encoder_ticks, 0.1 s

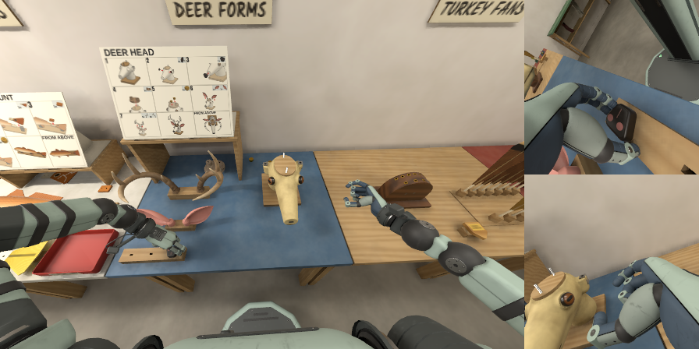R joints 118 109 46 132 6 6 -31, 446 -284 231, 44 83 -34, 88 -47 2, 27, tips 13 12 91, 13 66 92, 5 37 62, -8 34 55. L joints 119 55 17 101 24 -42 -151, 364 306 40, 0 0 -100, 30 95 0, 54, tips 12 -7 105, 19 -73 105, 5 -73 105, -8 -34 55. Torso joints 775. Base. Head -3 48. Camera 131 -4 686, 66 -4 -75, -5 -100 0
3386,3292,2567,3548,2120,2119,1695,27,13,12,91,13,66,92,5,37,62,-8,34,55,3405,2676,2246,3198,2317,1572,325,54,12,-7,105,19,-73,105,5,-73,105,-8,-34,55,775,0,0,2048,2013,2597

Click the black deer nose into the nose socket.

3386,3292,2567,3548,2120,2119,1695,27,13,12,91,13,66,92,5,37,62,-8,34,56,3400,2676,2246,3197,2314,1575,324,54,13,-7,104,19,-73,105,5,-73,105,-8,-34,55,775,0,0,2048,2013,2597
